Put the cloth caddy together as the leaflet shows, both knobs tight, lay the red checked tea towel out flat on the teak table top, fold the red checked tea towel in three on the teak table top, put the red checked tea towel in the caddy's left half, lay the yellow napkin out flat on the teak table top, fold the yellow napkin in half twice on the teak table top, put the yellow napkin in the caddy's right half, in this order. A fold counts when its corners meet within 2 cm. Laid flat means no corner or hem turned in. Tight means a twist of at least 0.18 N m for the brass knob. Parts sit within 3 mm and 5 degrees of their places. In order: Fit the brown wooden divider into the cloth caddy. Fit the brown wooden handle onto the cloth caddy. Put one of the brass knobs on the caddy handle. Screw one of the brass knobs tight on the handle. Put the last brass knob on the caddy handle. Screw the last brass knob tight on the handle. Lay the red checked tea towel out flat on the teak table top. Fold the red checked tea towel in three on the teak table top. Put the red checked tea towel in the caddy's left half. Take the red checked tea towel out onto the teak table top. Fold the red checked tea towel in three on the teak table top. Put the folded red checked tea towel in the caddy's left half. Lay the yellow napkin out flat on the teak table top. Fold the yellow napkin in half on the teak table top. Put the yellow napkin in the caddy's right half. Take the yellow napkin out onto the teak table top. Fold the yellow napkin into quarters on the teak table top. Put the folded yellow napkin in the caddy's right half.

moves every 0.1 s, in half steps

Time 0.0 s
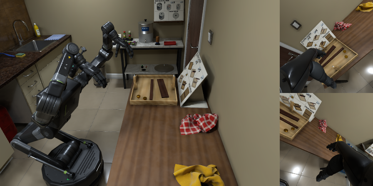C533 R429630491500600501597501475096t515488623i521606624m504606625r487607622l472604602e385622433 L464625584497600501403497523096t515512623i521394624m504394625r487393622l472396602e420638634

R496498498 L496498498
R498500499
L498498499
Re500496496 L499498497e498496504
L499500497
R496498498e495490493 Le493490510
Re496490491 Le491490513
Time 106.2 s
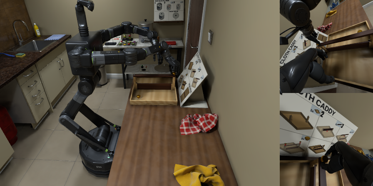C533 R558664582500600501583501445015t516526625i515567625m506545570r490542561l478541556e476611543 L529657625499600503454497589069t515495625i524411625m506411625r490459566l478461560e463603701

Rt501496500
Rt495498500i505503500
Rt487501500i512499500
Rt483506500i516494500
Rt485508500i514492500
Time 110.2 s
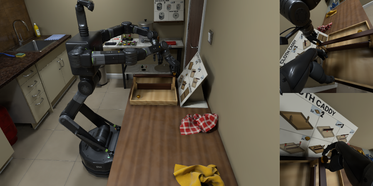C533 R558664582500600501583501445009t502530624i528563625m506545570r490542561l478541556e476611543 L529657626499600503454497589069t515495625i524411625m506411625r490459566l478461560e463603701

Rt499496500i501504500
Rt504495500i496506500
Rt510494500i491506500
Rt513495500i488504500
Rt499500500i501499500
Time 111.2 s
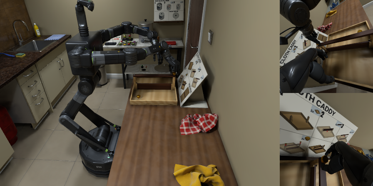C533 R558664582500600501583501445017t514525625i515570625m506544574r490541565l479539559e476611543 L529657626499600503454497589069t515495625i524411625m506411625r490459566l478461560e463603701

Rt501506500
Rt500500499i500495500
Rt500503499i500498500
Rt501508498i501495499m500500499r500500499l500500499
Rt501512498i501492498m500500497r500500497l500500497
Rl501500497
Rm500500497r500500497
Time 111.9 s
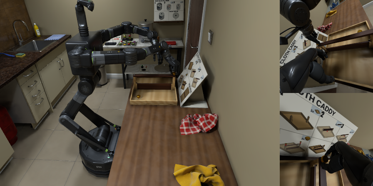C533 R557664582500600501583501445013t515527625i515567625m507544572r490540564l479539557e476611543 L529657626499600503454497589069t515495625i524411625m506411625r490459566l478461560e463603701

Rm500500497r500500497l501501497
Rm500500497
Rm500500497r500500497
Rm500500497r500501497l500500498
hold
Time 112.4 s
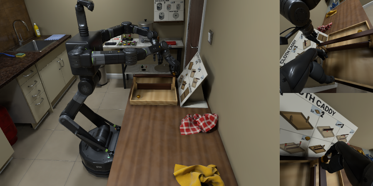C533 R558664582500600501583501445014t515527625i515567625m507544567r490540560l479540554e476611543 L529657626499600503454497589069t515495625i524411625m506411625r490459566l478461560e463603701

Rm500500497r500501497l500500498
hold
hold
Rm500501498r500501499l500501499
hold
hold
Rr499501499l500501499
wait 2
Rt501505499i501495499m500500501r500499501l500499501
Rt500496500i500504500m500500502r501499502l500499502
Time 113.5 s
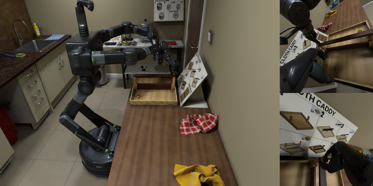C533 R558664582500600501583501445015t515527625i515567625m507545563r490542556l478541551e476611543 L529657626499600503454497589069t515495625i524411625m506411625r490459566l478461560e463603701

Rt498495500i501505500m500500503r501499503l501499503
Rt493497500i507503500r500500503
Rt487502500i513498500m500500502l501500502
Rt484507500i515493500m500500502r500500502
Rt488509500i511492500
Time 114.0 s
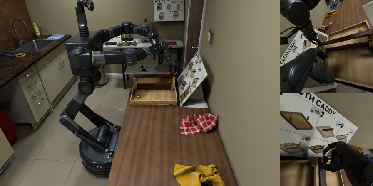C533 R558664582500600501583501445015t499526625i530566626m507545567r490541560l479541554e476611543 L529657625499600503454497589069t515495625i524411625m506411625r490459566l478461560e463603701

R496498498t496510499i503492499m500500502l500500501
Rt505511499i497490498r500500501
Rt509511500i494489498
Rt509505501i495493499
Rt509505500i495494498
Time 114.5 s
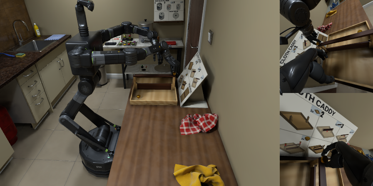C533 R558664582500600501583501445004t500534625i530560626m507545568r490541561l478541555e476611543 L529657625499600503454497589069t515495625i524411625m506411625r490459566l478461560e463603701

Rt509505500i494494498m500500501r500500501l500499501
Rt510505499i494495497
Rt511505498i493495497
Rt512506498i493494497
Rt512507498i493493498
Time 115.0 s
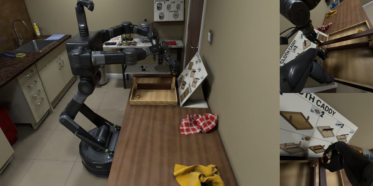C533 R558664582500600501583501445011t506529625i522565625m507545569r490541562l478540556e476611543 L529657625499600503454497589069t515495625i524411625m506411625r490459566l478461560e463603701

Rt511508498i494492498
Rt510510498i496492498
Rt505499500i497502500
Rt503497500i499505500
Rt502496500i500505500
